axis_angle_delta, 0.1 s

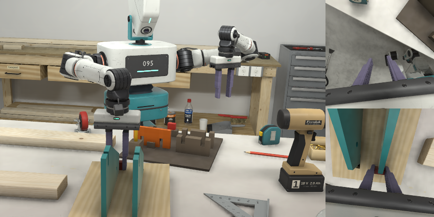R 625 -338 59, 0 0 -100, -49 -87 0, 31. L 322 275 144, 0 0 -100, 0 -100 0, 46. Base. Camera 1636 -761 553, -84 47 -28, 48 87 3

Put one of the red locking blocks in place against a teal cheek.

right position: 0.1 0.1 -0.1; gripper: 4.6
left position: 0.0 0.0 0.0; rotation: 0.95 0.21 0.23 0.1
base: 0.0 0.0 0.0
